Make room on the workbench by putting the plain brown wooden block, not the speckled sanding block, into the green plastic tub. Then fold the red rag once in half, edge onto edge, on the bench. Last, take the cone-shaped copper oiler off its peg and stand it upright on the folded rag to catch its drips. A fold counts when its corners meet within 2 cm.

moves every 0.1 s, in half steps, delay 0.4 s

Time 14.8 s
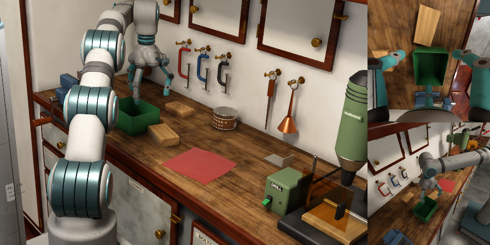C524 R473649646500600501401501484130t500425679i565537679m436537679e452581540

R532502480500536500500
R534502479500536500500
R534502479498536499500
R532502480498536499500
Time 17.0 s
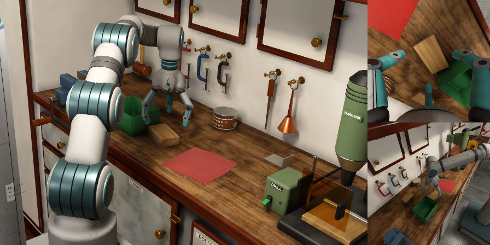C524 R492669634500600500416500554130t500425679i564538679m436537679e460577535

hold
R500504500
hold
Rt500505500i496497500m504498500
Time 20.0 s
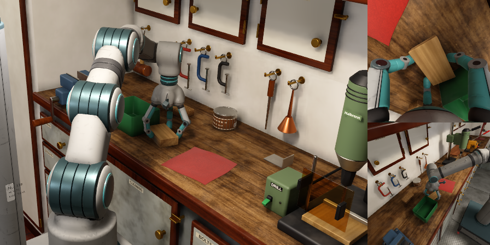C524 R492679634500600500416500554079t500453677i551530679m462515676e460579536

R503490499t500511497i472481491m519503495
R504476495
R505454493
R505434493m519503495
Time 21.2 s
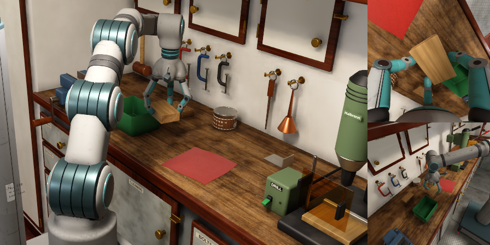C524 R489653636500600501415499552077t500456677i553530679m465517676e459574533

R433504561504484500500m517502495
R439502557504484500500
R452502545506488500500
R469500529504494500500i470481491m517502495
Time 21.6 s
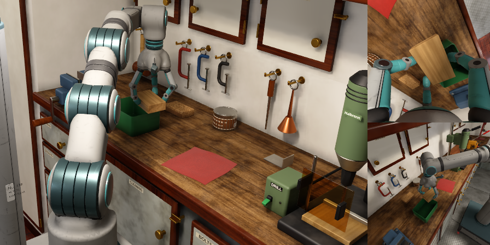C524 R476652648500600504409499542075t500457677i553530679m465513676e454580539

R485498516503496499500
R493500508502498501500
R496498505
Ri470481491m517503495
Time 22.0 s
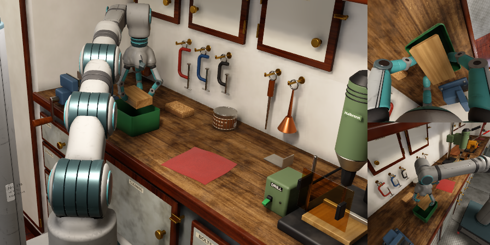C524 R463653660501600508406498533075t500457677i553530679m465513676e448594549

hold
hold
R500514500499498502500i470481491m518504495
R499530502497496501500
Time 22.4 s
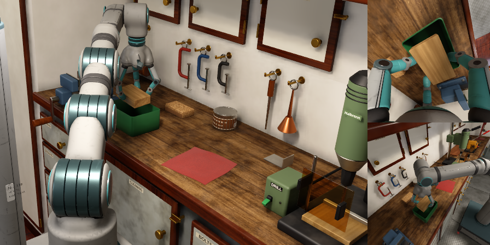C524 R462653661501600508405498532075t500457677i553530679m465513676e448596549

R499548502494498500500
R499554502491498501500
R500552500491498501500
R502540501494500500500
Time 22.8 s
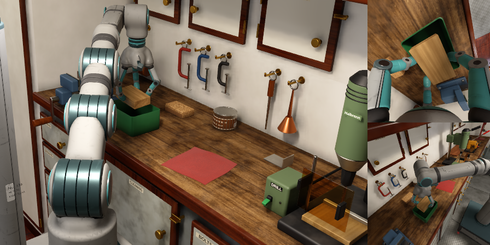C524 R462656661500600508405498530075t500457677i554529679m466514676e448597550

R500526500
R500518500
R500508500m517505495
hold
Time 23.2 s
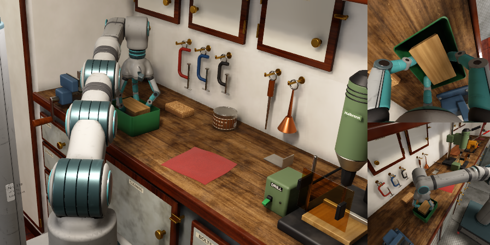C524 R462667661500600502405500530075t500457677i554529679m466514676e448607554

hold
Rt500505498i484491497m507500498
Rt500499500i499500500m500499500
Rt500498500i502501500m498501500
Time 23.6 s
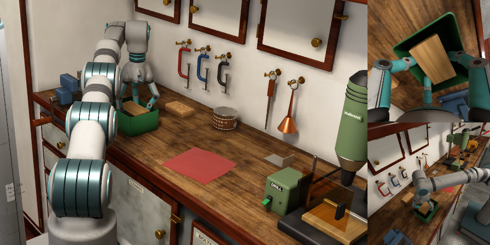C524 R462669661500600502405499530075t500457677i555529679m467515676e448607554

Rt500496500i503502500m496502500
Rt500486501i508505499m483511501
Rt500482501i509507499m477516502
Rt500480502i510509499m475517503
Rt500482502i511511499m479514502
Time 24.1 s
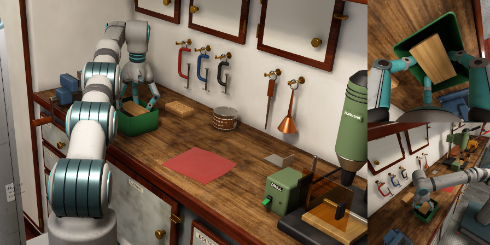C524 R462669661500600502404499530078t500455677i557530680m467516676e448607554

Rt500483502i513512499m484509501
Rt500484501i515514498m488505500
R502504501t500485500i517514498m491501499
R502492501t500491500i505506500m495498500
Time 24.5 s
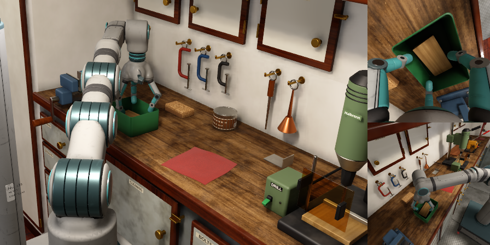C524 R462668661500600502405499530103t500443678i556529679m446534678e448607554

R503472499504500500500t500498500i501502500m501495500
R503448499507500498500t500502500i499499500
R509436493t500504500m504496500
R517454479498500499500m504497500
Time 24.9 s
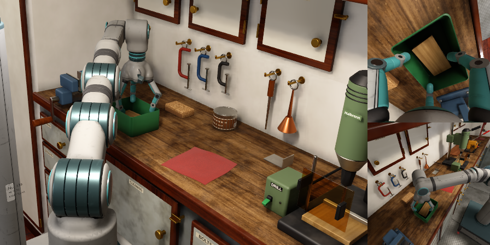C524 R462667661499600501405499530114t500435679i555532679m439539678e448608555

R522468472494500500500m505497500
R518482477494500500500m501500500
R512494485496500500500t500504500i494497500m504498500
Rt500501500i499500500m501500500
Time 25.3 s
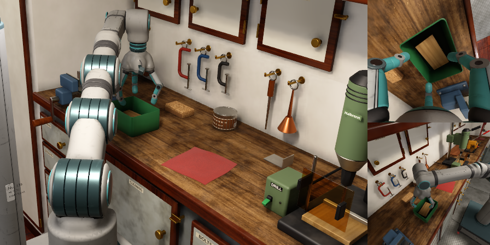C524 R464656659500600504405499530109t500437679i554531679m442533679e449599551

Ri501500500m502499500
hold
Rt500499500
hold
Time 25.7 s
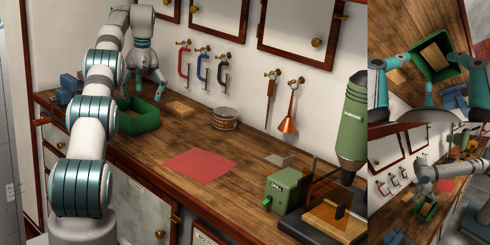C524 R467654655500600500405499530102t500440679i551530679m446531679e450597550

hold
Rt500497501i502502501m498501501
Rt500488503i511507503m489506503
Rt500475503i524514503m476514503
Rt500466501i528516501m473516501
Rt500470497i526515497m474515497
Ri516509497
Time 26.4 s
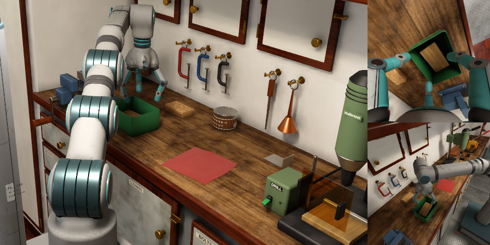C524 R467654655500600500405500530105t500438679i554531679m446531679e450597550

Rt500494498
Rt500497499i503502499
Rt500497500
Rt500498500
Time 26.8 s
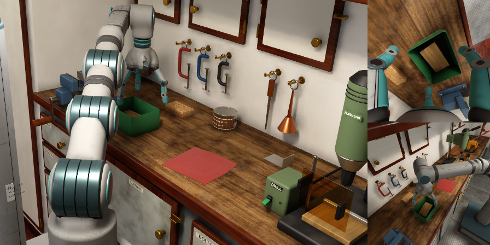C524 R467654655500600500405500530181t500399680i586550681m414550680e450597550

R506500491500496500500t500513500i490494500m510494500
R513500473500490500500t500513500
R521496457500484500500t500510499i491495499m509495499
R526496446500480500500t500506499i492495499m509495499
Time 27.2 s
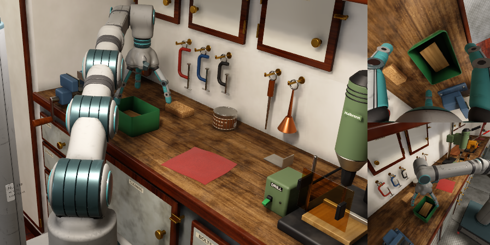C524 R467654655500600500405500530185t500394679i591553679m409553679e450597550

R529500438500478500500t500506500i491495500m510494500
R530498435500476500500t500506500i490494500m510494500
R531498433498476499500t500507500i490494500m511494500
R531498433498476499500t500507500i490494500m510494500
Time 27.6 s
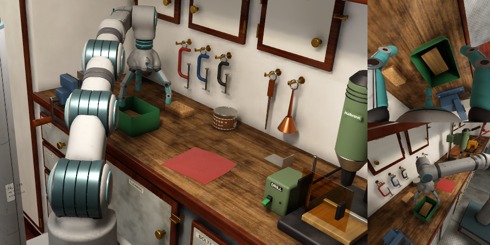C524 R470654649500600500402500521166t500407679i580546679m420546679e452583541

R530500435498476499500t500508500i490494500m510494500
R530498435500476500500t500508500i490494500m511494500
R530500435500476500500t500509500i490494500m510494500
R530498435498476499500t500509500i490494500m510494500
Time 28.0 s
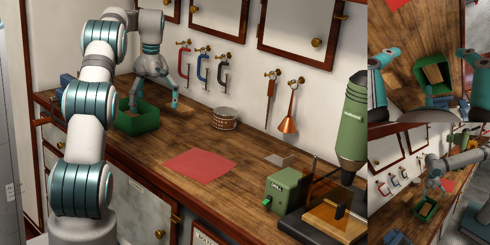C524 R477654634500600500400500503140t500416679i568539679m434539679e454570529

R530498435498476499500t500509500i490494500m510494500
R532498435498476499500t500509500i490494500m510494500
R530500435498476499500t500511500i489494500m510494500
R530500435500476500500t500512500i489494496m510494494
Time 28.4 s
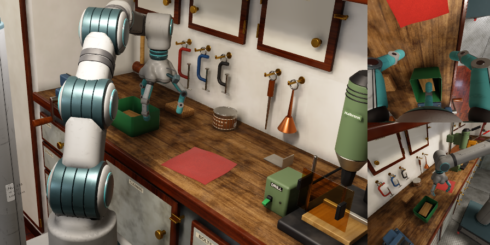C524 R484654620499600501401499484114t500426679i556532679m446531679e456562517

R530500435500476500500t500512500i489494491m510494489
R530502435499476497500t500512500i491495488m512493483
R530506436499476497500t500512496i491495486m504498493
R529512438498476499500t500512490i496498493m504498493
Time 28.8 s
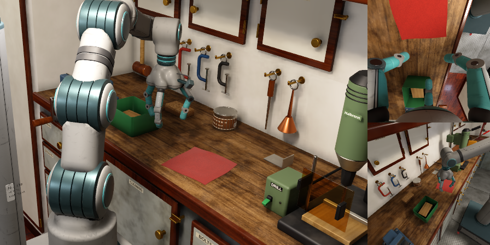C524 R490654607500600500405500468091t500437679i545526679m456525679e457557509

R527516442498476499500t500511487i497498495m502499497
R527520442500476500500t500510487i501500500m500500499
R525526443500476500500t500506498i495497496m504498497
R523530447498478499500t500497504i499500498m501500499e501488481
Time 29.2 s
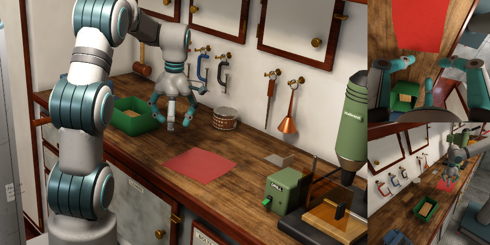C524 R498655591500600500414500449058t500455677i530517664m469518664e457552496

R521528457498482499500t500499500i499500499
R515522467500486500500t500503496i499499499m502499499
R508514480500490500500t500506495i494496496m506496496
R504508491t500502496i501500500m499500500
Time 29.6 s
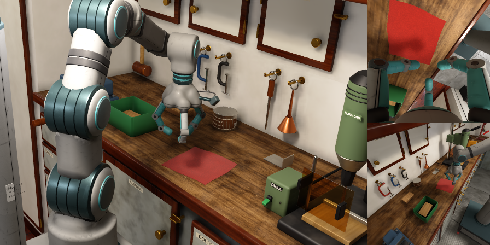C524 R503660580500600501424500435048t500466664i529516662m471517662e457551490

R503504497
R503500499
R501500498
Ri501501501
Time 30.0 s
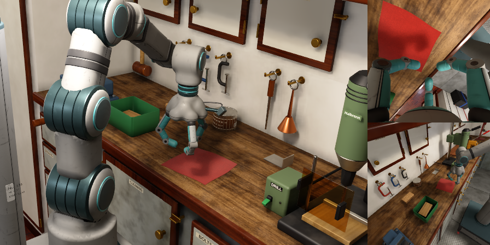C524 R507665572500600500432500427039t500468663i524514658m476514658e458550488

R500500500500498500500
hold
hold
R500516500
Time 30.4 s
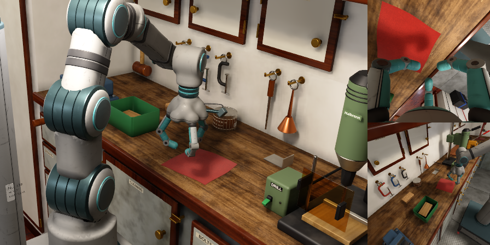C524 R507665572500600500432500427045t500467661i528516660m472516660e458550488

R501538503500498500500
R501562503500494500500
R502574505500492500500
R501570503
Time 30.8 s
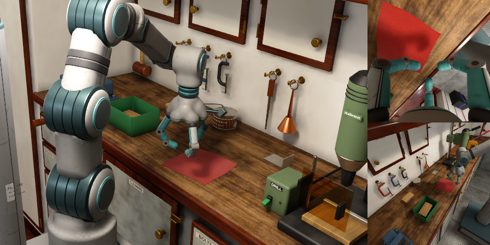C524 R507665572500600500433500426046t500467661i528516661m472516660e458550489

R501556503501498498500
R500540500
R500526500
R500512500
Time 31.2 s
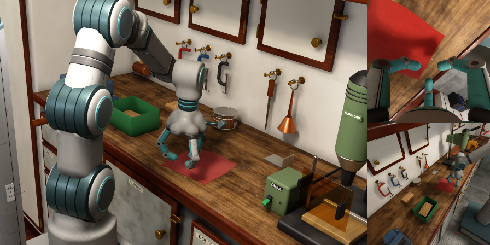C524 R507679573500600499436499423046t500467661i528516661m472516660e461553496

hold
Rt500499501
hold
Rt500503501i496497500m504498500
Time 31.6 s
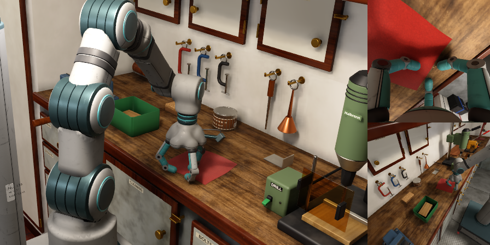C524 R507687573500600500436500423046t500468660i528516661m472516660e462554499

Rm504498501
Rt500503501i496498500
Rt500504501i496498500m504498500
R499504497t500504501i496498500m504497500
Rt500504501i496498500m504497500
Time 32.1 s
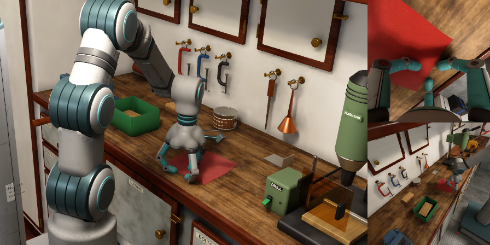C524 R508687573501600500436501423042t500470660i527515661m474515660e461554498

Rt500503501i496498500m504498500
Rt500503501i496498500m504498500
Rt500503501i496498500m504498500
Rt500503500i496498500m504497500
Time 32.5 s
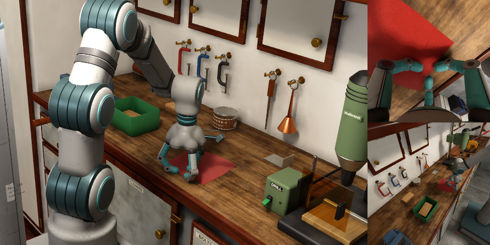C524 R508687573501600500436501423030t500476660i522512661m479512661e461554498

Rt500503501i496497500m504497500
Rt500504501i496497500m504497500
Ri496498500m504498500
Rt500504501i496498500m504497500
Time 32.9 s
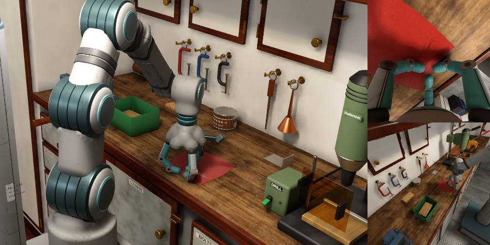C524 R508687573501600500436501423022t500479660i518510661m482510661e461554498

Rt500498501i496497500m504497500
Ri495497500m504497500
R499506497499500502500i500499499m505497500
R498504499m505498500
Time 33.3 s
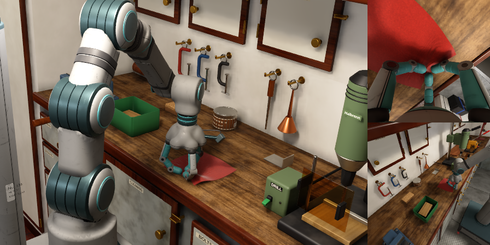C524 R508687573501600500436501423012t500484660i514509661m487508661e461554498

Rm505498500
Rm505498500
Rm505497500
Rm501499499
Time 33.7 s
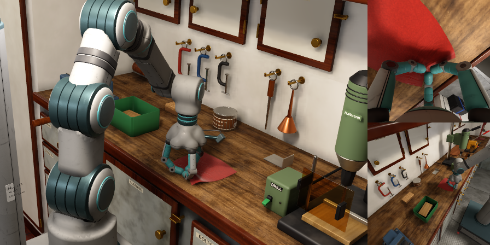C524 R508687573500600500436500423009t500482660i512508661m491505661e462554498

Rt500504498i494497496m504497495
Rt500507496i490495493m508495492
Rt500509494i487493490m512493489
hold
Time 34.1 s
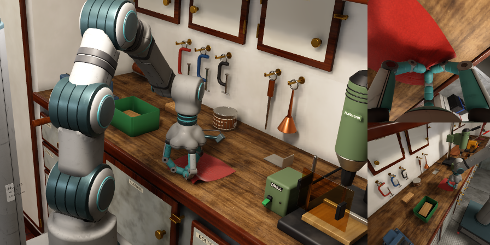C524 R507687573500600500436500423007t500482660i514507661m495503661e462554499

Rt500506496
hold
hold
R495484502
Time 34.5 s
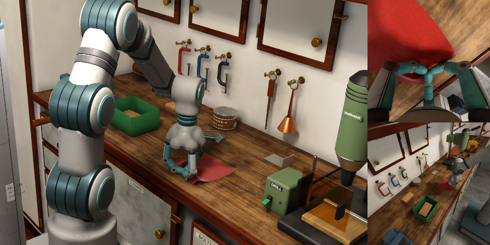C524 R507687573500600500436500423003t500485658i512506660m496501660e462555499

R489466506
R480444512
R469436507500502500500t500506496
R454450492500510500500
R437476475499516502500
R433496467499518502500
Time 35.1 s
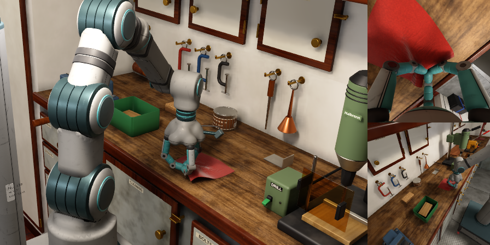C524 R505681574500600500436500423002t500485658i512506660m496501660e460553496

R438510467500516500500
R453530473498510499500
R471542482499504502500
R484540487499502502500
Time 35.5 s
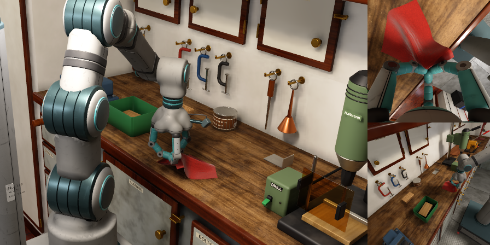C524 R493674570500600501429501430002t500485658i512506660m496501660e454550485

R491530490
R495516496
hold
hold
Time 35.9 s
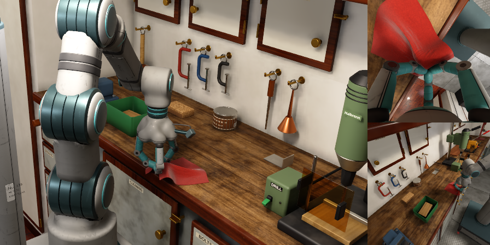C524 R485682565500600500425500434002t500485658i512506660m496501660e453550483

hold
hold
R507500498
R513500499
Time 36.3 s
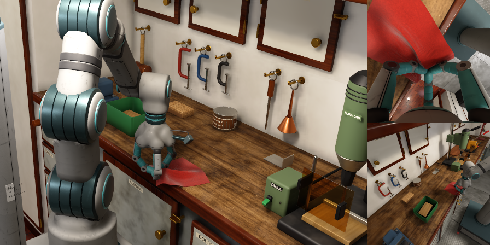C524 R484684565500600500425500434002t500485658i512506660m496501660e453550484

R515500500
R513500501
R508498501
hold
hold
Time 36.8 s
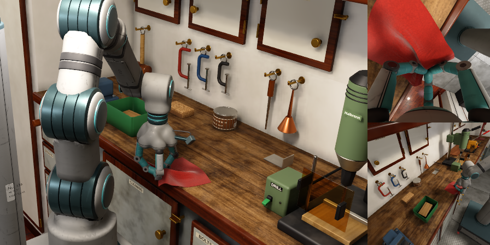C524 R487684564500600500425500434002t500485658i512506660m496501660e453550485

hold
Rt500504497i491496493m508497492
Rt500495500i501502497m495504498
Rt500485503i512508501m481512501
Rt500483505i516510502m476516504
Rt500487502i515509503m480512503
Ri508505501m490506501
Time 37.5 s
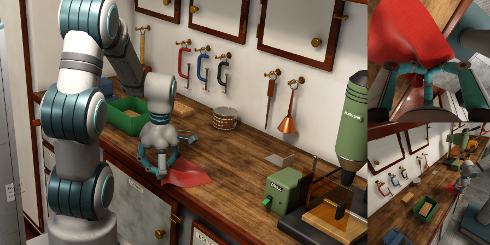C524 R488684565500600500425500434002t500485658i512506660m496501660e454550485

hold
hold
R499490497
R494474493
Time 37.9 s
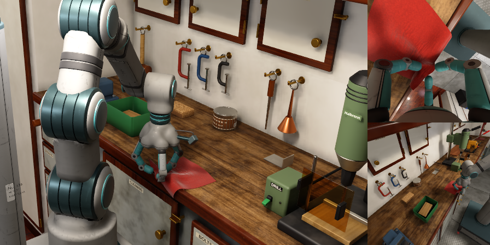C524 R488684565500600500425500434044t500468662i527515661m473515661e454550485

R488472491504502495500
R485484488510506487500
R487500484515508478500
R487508484518510475500
